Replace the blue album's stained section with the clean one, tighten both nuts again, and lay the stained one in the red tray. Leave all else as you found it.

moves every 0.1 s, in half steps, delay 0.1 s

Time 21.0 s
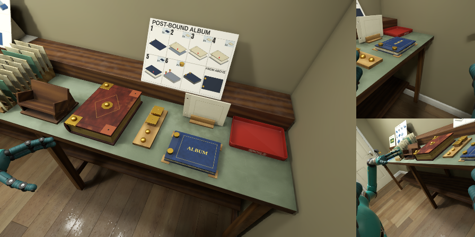C546 R531611232438507578573542555126t500425646i512574647m488574647e563680171 L411624316599506515515497401126t500575645i512426647m488426647e318679276

hold
R500496500 L500496500
R498488499e500488500 L500488500e508498506
R499478497e498478499 L499476497e514492512
R499468497e496468498 L499468497e513482509
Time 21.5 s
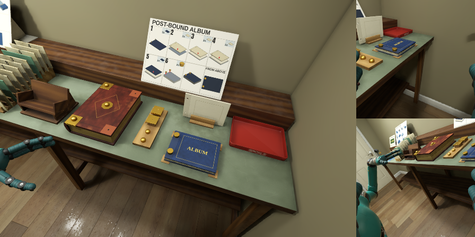C546 R531609232438507578573542555126t500425646i512574647m488574647e563679171 L411622315599506515515498401126t500575645i512426647m488426647e319679276

R500458500e498460499 L500458500e511472510
R500450500e501450498 L500450500e510462512
R500446500501500498500e504446497 L500444500501500498500e509458514
R498450499e501452498 L500450500e506460510
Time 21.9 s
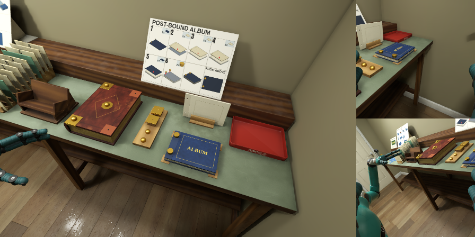C546 R531599232438507578573542555126t500425646i512574647m488574647e563670171 L410612315599506514515497401126t500575645i512426647m488426647e322672279

R498456499e498458499 L500458500e505464507
R500460500e496462498 L500462500e505466503
R500460500e496462498 L498460499e505464503
R501458498e496460498 L498456499e504460505
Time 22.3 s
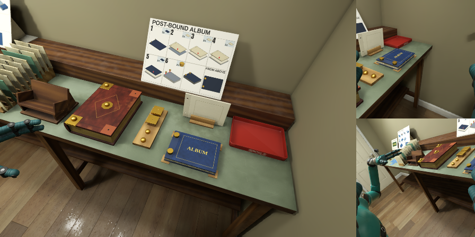C546 R530588232438507578573541555126t500425646i512574647m488574647e563657170 L410601315599505514515498401126t500575645i512426647m488426647e323662281

R501458498e496460498 L500458500502500501500e505460503
R500458500e495458497 L500458500e505460503
R500456500502500501500e495458497 L500456500e506460501
R498456499e495458497 L499454497e504458500
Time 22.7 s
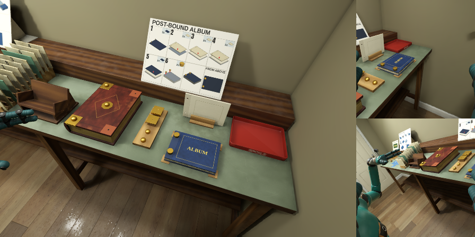C546 R530578232438506578573541555126t500425646i512574647m488574647e562648170 L410591315599506514515499401126t500575645i512426647m488426647e324653282

R499456497501500498500e495456497 L499454497e503458499
R499458497e493456496 L498458499e504460497
R500456500e491456495 L500458500501500498500e505460496
R500456500e489456494 L500458500e505460494
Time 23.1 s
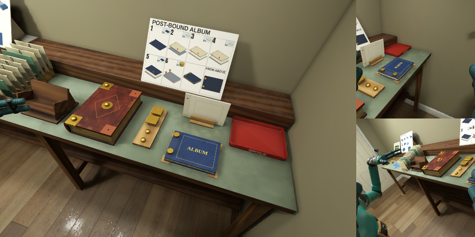C546 R530570231437506578573540555126t500425646i512574647m488574647e561641170 L410583315599505514515499401126t500575645i512426647m488426647e325646282

R500456500e489456492 L500456500e505456496
R500460500e487458491 L500458500e503456495
R502466501e485462490 L500466500499500502500e505460491
R503476504499500502500e480468487 L501476503e506468485
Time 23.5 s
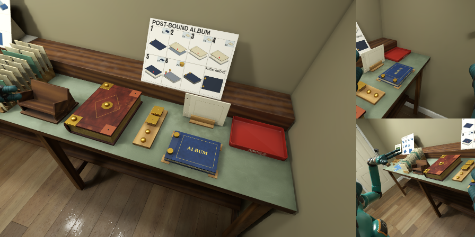C546 R530561231437506578573540556126t500425646i512574647m488574647e559631168 L410574314599505514514499401126t500575645i512426647m488426647e326637280

R502486505497502501500e481478488 L503488504499500502500e504476484
R503500506497502501500e489490490 L504502505496498503500e502490492
R503506506497500501500 L502506505e501500498
Le499500502
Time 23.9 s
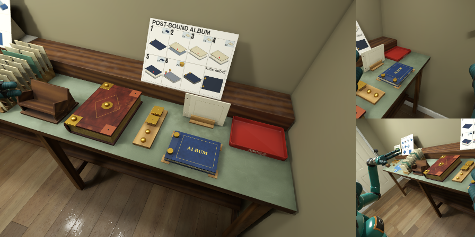C546 R531559233438507578573542554126t500425646i512574647m488574647e555626166 L411573316599507515515497401126t500575645i512426647m488426647e327633278

hold
R499496497 L499496497
hold
hold
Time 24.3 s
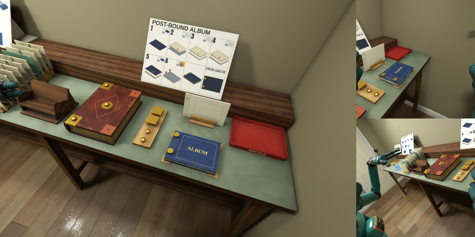C546 R531559233438507578573542555126t500425646i512574647m488574647e555626166 L411572316599507515515497401126t500575645i512426647m488426647e327633278

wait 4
L500498500
B504501502
B512502505
B523504509
B534507513
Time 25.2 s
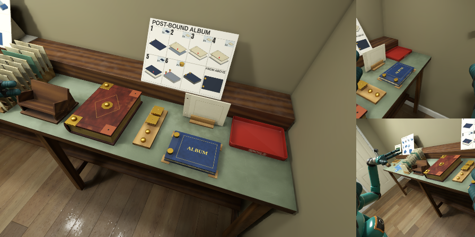C546 R531559234437507577572541555126t500425646i512574647m488574647e556626169 L410572317599506516516498401126t500575645i512426647m488426647e327633279

B543509517
B550510521
B556511523
B561512525
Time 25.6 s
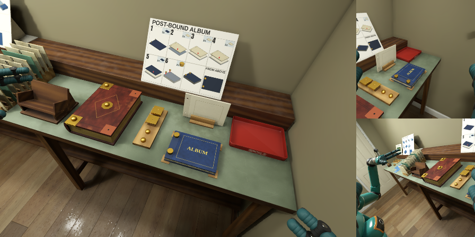C546 R535559257433507574570542559126t500425646i512574647m488574647e563626192 L410572333598507520521497402126t500575645i512426647m488426647e329633291

B564513526
B566514527
B566514527
B563514526
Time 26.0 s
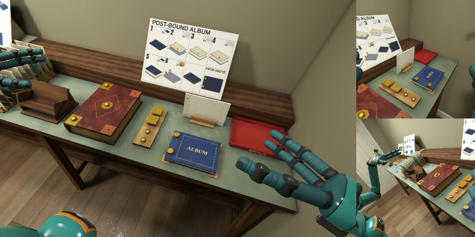C546 R538559292428507569565542564126t500425646i512574647m488574647e571626229 L408572359596507528528497404126t500575645i512426647m488426647e330633310

B559513524
B555511522
B548509520
B540508517
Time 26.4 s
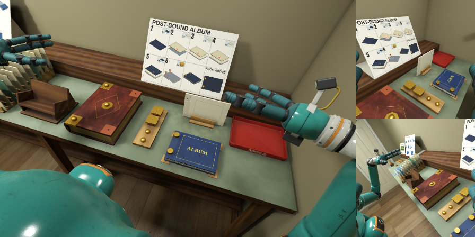C546 R538559330422507563559542569126t500425646i512574647m488574647e577626273 L403572385593507536536497407126t500575645i512426647m488426647e329632332

B531506513
B521504508
B511502504
hold
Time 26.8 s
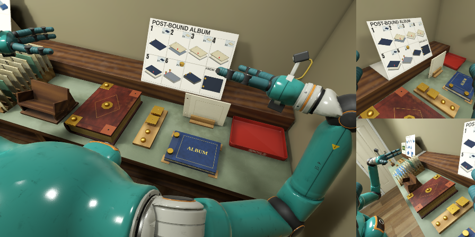C546 R537559345420507560557542571126t500425646i512574647m488574647e578626286 L400572396592507539539497408126t500575645i512426647m488426647e329632338

hold
hold
hold
hold
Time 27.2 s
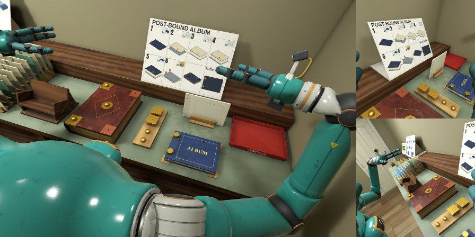C546 R537559344420507560557541571126t500425646i512574647m488574647e578626286 L400572395592506539539498408126t500575645i512426647m488426647e329632338

hold
hold
hold
R499500502
R495502504497500501500
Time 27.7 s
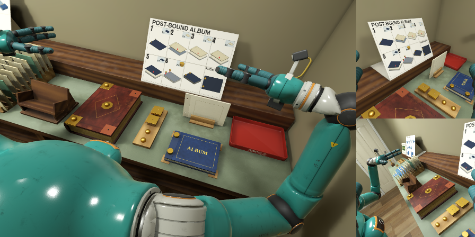C546 R537559345420507560557542571126t500425646i512574647m488574647e578626286 L400572396592506539539497408126t500575645i512426647m488426647e329632338

R489504508492498503500
R483506511487498504500e502492510
R476508517482496504500e501490516
R467510521475496505500e501486521
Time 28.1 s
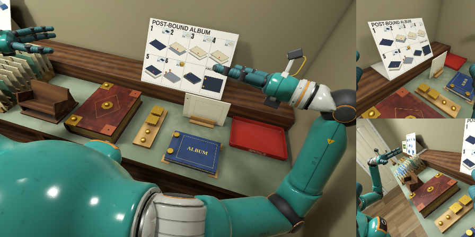C546 R535560347419510558555548568126t500425646i512574647m488574647e578625288 L400572396592507539539497408126t500575645i512426647m488426647e329633338

R460512524470496505500e501482521
R455518526465498507500e502482522
R449522528461498506500e501480523
R444528529454500505500e501476528
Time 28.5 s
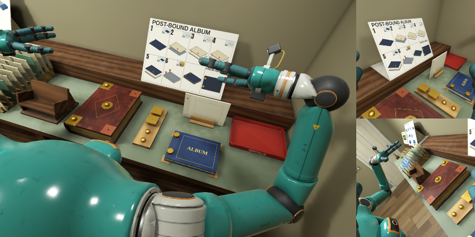C546 R527563352417518553552563558126t500425646i512574647m488574647e578621292 L400572396592506539539497408126t500575645i512426647m488426647e329632338

R440528529453502505500e500470530
R437538530448504504500e499472529
R437540526444508503500e499468529
R438546524442512499500e498464530
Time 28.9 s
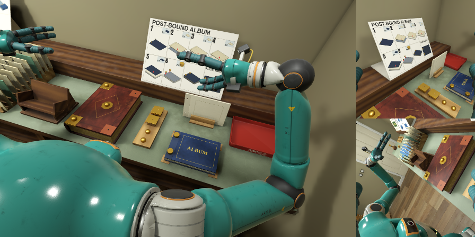C546 R514570358417533545549581531126t500425646i512574647m488574647e578616298 L400572396592506539539497408126t500575645i512426647m488426647e329632338

R437554521440516498500e498464530
R442558517439520495500e497462528
R446562512440526494500e497460528
R452564511439530491500e496456525
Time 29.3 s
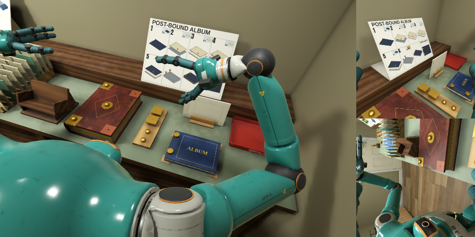C546 R499583363423555533552583481126t500425646i512574647m488574647e577606306 L400572396592506539539497408126t500575645i512426647m488426647e329632338

R458572507440534489500e497458523
R467570503444540486500e496456521
R475576500445544485500e495458518
R485572499449546485500e494456515
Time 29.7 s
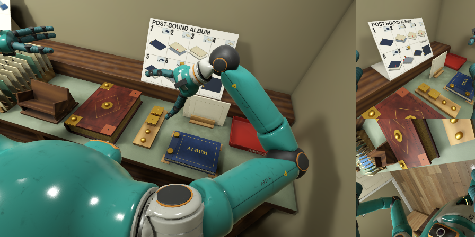C546 R492598364435572524549564440126t500425646i512574647m488574647e576599310 L400572396592507539539497408126t500575645i512426647m488426647e329633338

R494572495453548482500e495458513
R504574493456552481500e496458512
R511568492461554480500e495458509
R517564489465554480500e495462506
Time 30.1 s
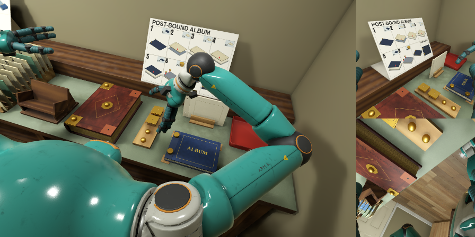C546 R490614363453587516527531409126t500425646i512574647m488574647e575589313 L400572396592506539539497408126t500575645i512426647m488426647e329633338

R523560487470554480500e496464503
R529556488474554480500e496464503
R532550487478552482500e495466502
R532544485481548481500e496468500
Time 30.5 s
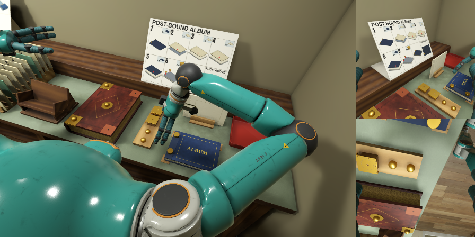C546 R496628360472596509490507401126t500425646i512574647m488574647e574582314 L400572396592507539539497408126t500575645i512426647m488426647e329633338

R535540485484546483500e494472499
R534536486486544484500e496474498
R532530485490540486500e496478498
R531522489492534485500e496480500
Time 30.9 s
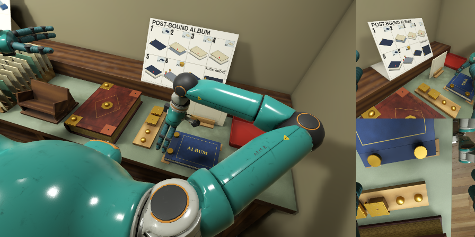C546 R503637357487599504456498410126t500425646i512574647m488574647e573575314 L400572396592506539539497408126t500575645i512426647m488426647e329633338

R528520490493528487500e496482500
R523516491496524491500e499486497
R518512491497518492500e499490497
R513508493498514495500e498492499
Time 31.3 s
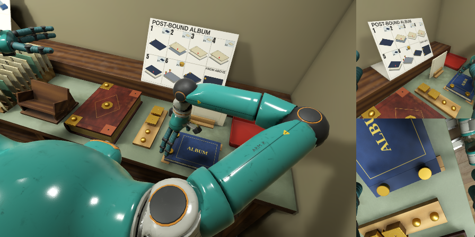C546 R510641355497600501437499423126t500425646i512574647m488574647e573572313 L400572396592506539539497408126t500575645i512426647m488426647e329633338

R506504497499508497500
R503504499
hold
hold
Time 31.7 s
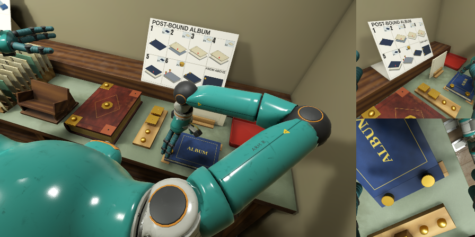C546 R511643354500600500431500427126t500425646i512574647m488574647e573571313 L400572396592506539539497408126t500575645i512426647m488426647e329633339

hold
R496504498500512500500t500502500i500499500m500499500
R494506499500526500500t500508503i500494502m500494502
R491510500500536500500t500503500i500497500m500497500
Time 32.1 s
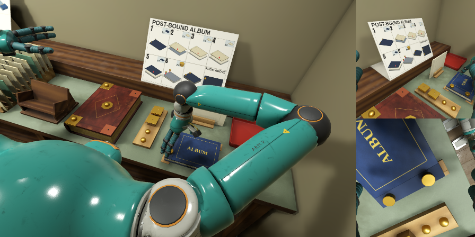C546 R511643354500600500427500432126t500426646i512573647m488573647e573571313 L400572396592506539539497408126t500575645i512426647m488426647e329633339

R488512501500542500500t500509500i500490500m500490500
R487514500500546500500t500508498i500491499m500491499
R485516499500548500500t500509499i500490499m500490499
R485516499500546500500t500507499i500490499m500490499
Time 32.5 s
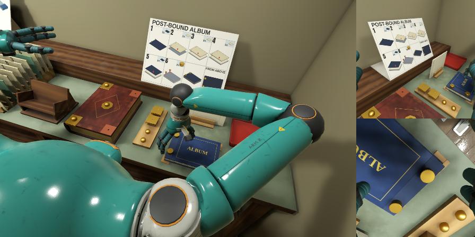C546 R509646354500600500409500458109t500436646i512562647m488562647e571572316 L400572396592506539539497408126t500575645i512426647m488426647e329633339

R487514500500546500500t500506500i500489500m500489500e488500514
R487514500500546500500t500506500i500489500m500489500
R486514502500546500500t500507500i500488500m500488500
R487522500500540500500t500507500i500489500m500489500
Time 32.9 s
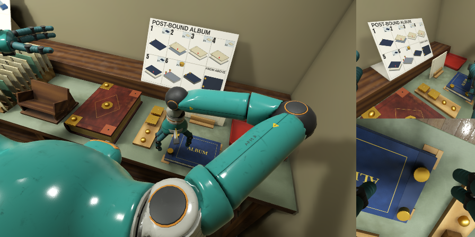C546 R505649354500600500400500492089t500444646i512550647m488550647e569573319 L400572396592506539539497408126t500575645i512426647m488426647e329632338

R488524501500530500500t500508500i500488500m500488500
R494530499500516500500t500508500i500488500m500488500
R498532499t500509500i500488500m500488500
R500522500t500509500i500495500m500495500
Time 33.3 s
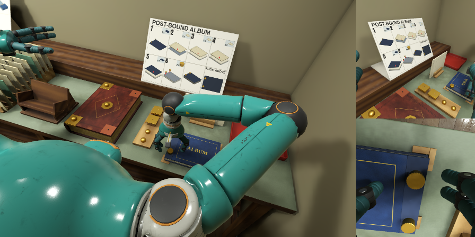C546 R503655354500600500401500510067t500453646i512537647m488537647e568576322 L400572396592506539539497408126t500575645i512426647m488426647e329632338

Rt500509500i500495500m500495500
Rt500511500
Rt500505499i500495499m500495499
Rt500516497i500486497m500486497
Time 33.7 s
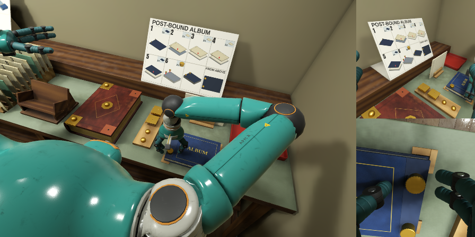C546 R503657354500600500401500510050t500464646i512531647m488531647e568578322 L400572396592506539539497408126t500575645i512426647m488426647e329632338

Rt500502500i500499500m500499500
R500504500t500512498i500494499m500494499
R500506500t500497501i500507501m500507501
R500508500
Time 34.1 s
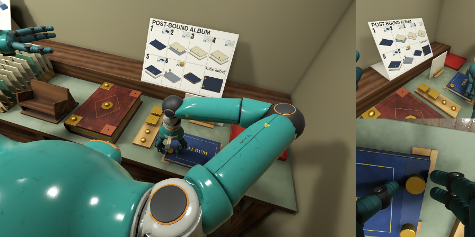C546 R503657354500600500401500510034t500473644i512524646m488524646e568578322 L400572396592506539539497408126t500575645i512426647m488426647e329632338

R500508500
R500508500
R500500500
hold
R500500500t500499501
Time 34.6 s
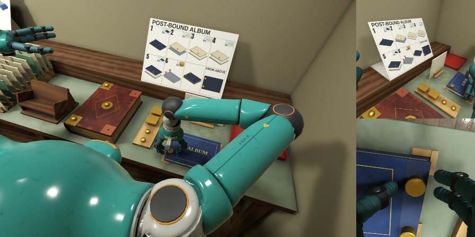C546 R503658354501600500401501510043t500470645i512530646m488530646e568579322 L400572396592506539539497408126t500575645i512426647m488426647e329632338

hold
Rt500498501
hold
Rt500500501
Rt500504500i500496500m500496500
hold
R500500500i500496500m500496500
Rt500504499i500499500m500499500
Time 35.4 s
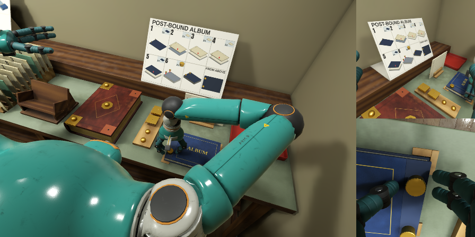C546 R504658354501600500401501510038t500472646i512526646m488526646e568579322 L400572396592506539539497408126t500575645i512426647m488426647e329632338

Rt500510497i500495499m500495499
Rt500514496i500491498m500491498
hold
Rt500496502i500499501m500499501
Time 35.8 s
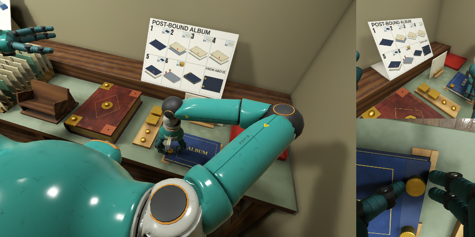C546 R504658354500600500401500510023t500481643i512521645m488521645e568579322 L400572396592506539539497408126t500575645i512426647m488426647e329632338

Ri500494502m500494502
Rt500500501i500501501m500501501
R500500500t500510497i500494498m500494498
Rt500519494i500490496m500490496
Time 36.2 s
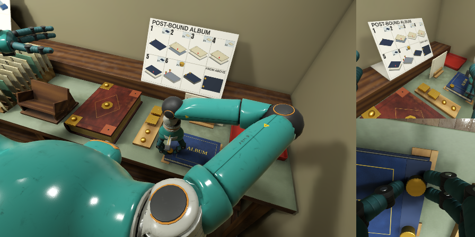C546 R503658354500600500401500510022t500479645i512518646m488518646e568579322 L400572396592506539539497408126t500575645i512426647m488426647e329632338

hold
hold
Rm500490497
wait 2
R499500502500486500500
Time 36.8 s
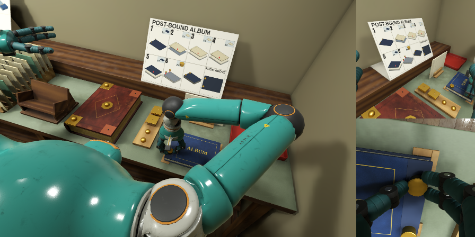C546 R504658354500600500401500510016t500483644i512515645m488516645e568579322 L400572396592506539539497408126t500575645i512426647m488426647e329632338

R499500502500470500500
R499500502500452500500
R499500502500436500500
R499500502500414500500
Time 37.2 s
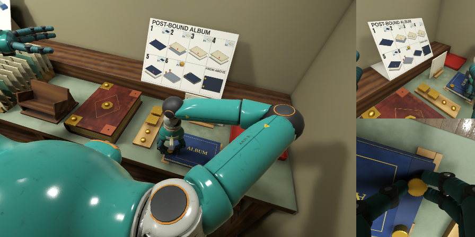C546 R504658354500600500401500490016t500483644i512515645m488516645e568579322 L400572396592506539539497408126t500575645i512426647m488426647e329632338

R499500502498396499500e496496503
R499500502498388499500
R498500504500388500500
R498500504499390502500
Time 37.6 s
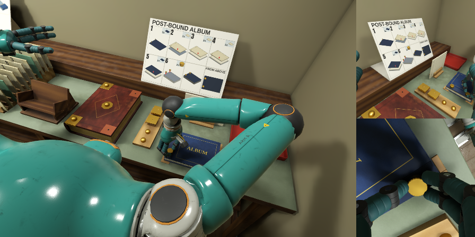C546 R504658354501600499432500427016t500483644i512515645m488517646e567579322 L400572396592506539539498408126t500575645i512426647m488426647e329632338

R499500502498390499500e497496505
R497500501500388500500
R497500501500388500500
R497500501500388500500e496496503
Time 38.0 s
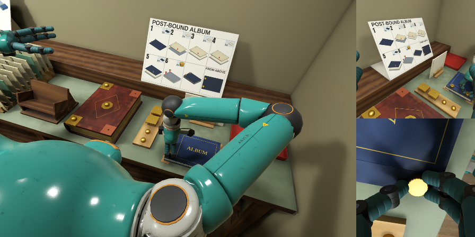C546 R503658355501600499508499400015t500484644i512516645m488517646e567579323 L400572396592507539539497408126t500575645i512426647m488426647e329633338

R497500501500388500500
R497500501500388500500
R497500501500388500500
R497500501500390500500e496496503
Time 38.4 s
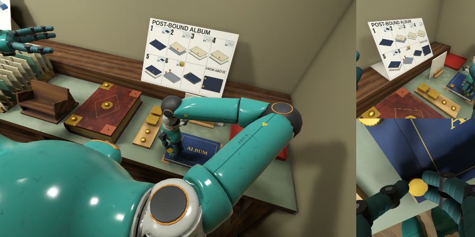C546 R503658355501600500579499439015t500484644i512516645m488517646e567578323 L400572395592506539539497408126t500575645i512426647m488426647e329632338

R498500499500390500500
R498500499498388499500
R500500500498388499500i500491497m500488496
R500500500499388502500e501496498
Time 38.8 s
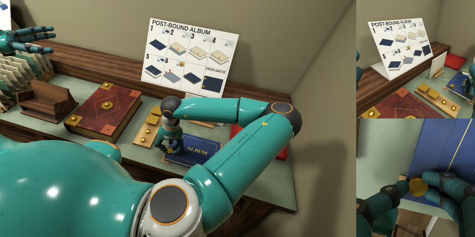C546 R503658354501600500596499527015t500484644i512516645m488517646e567578324 L400572396592506539539497408126t500575645i512426647m488426647e329632338

R500500500499388502500
R500500500500388500500
R500500500500390500500
R500500500500390500500e501496498
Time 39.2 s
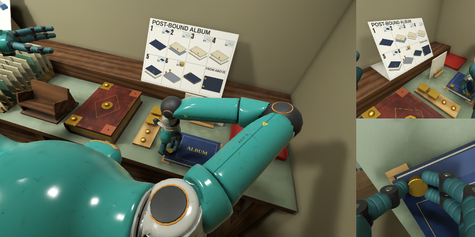C546 R503658354501600500553500585015t500484644i512515645m488517646e567578323 L400572395592506539539497408126t500575645i512426647m488426647e329633338

R500500500500388500500
R502500501500388500500
R502500501497388501500
R502500501497388501500e498496499
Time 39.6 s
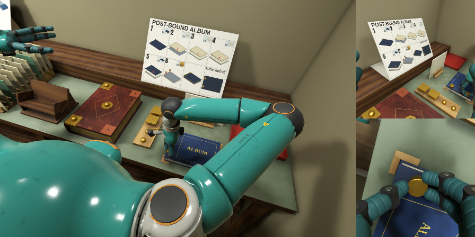C546 R503658353500600501474500597015t500484645i512515645m488517646e567578323 L400572396592506539539497408126t500575645i512426647m488426647e329632338

R499500502500396500500
R499500502500434500500
hold
hold
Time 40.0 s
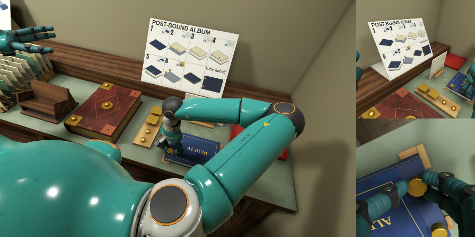C546 R503658353500600500417500556015t500483645i512514645m488516646e567577322 L400572396592506539539497408126t500575645i512426647m488426647e329632338

hold
R497500501500500500500t500507497i500497499m500495498
R497500501500506500500t500501500i500499500m500499500
R499500502500544500500t500499500i500502500m500502500
R500500500502588501500t500498500i500503500m500503500e500498500
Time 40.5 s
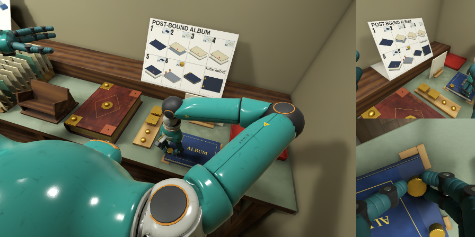C546 R503658354500600500420500560017t500482645i512515645m488517646e567577323 L400572396592506539539497408126t500575645i512426647m488426647e329632338

R498500499502608501500t500498500i500504500m500503500
R498500499500610500500
R500500500500612500500t500499500e497498501
R500502500500612500500
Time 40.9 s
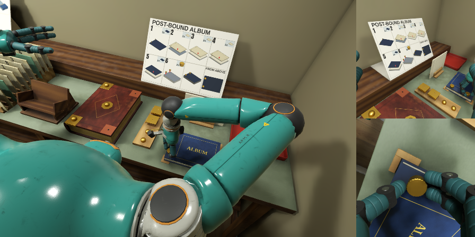C546 R503658354500600500486500599022t500480645i512518645m488520646e567578323 L400572396592506539539497408126t500575645i512426647m488426647e329633339

R500500500500612500500t500498500i500502501m500501500
R500500500500612500500i500502501m500502500
R500500500501612498500i500503501e499498502
R499500502501610498500t500499500
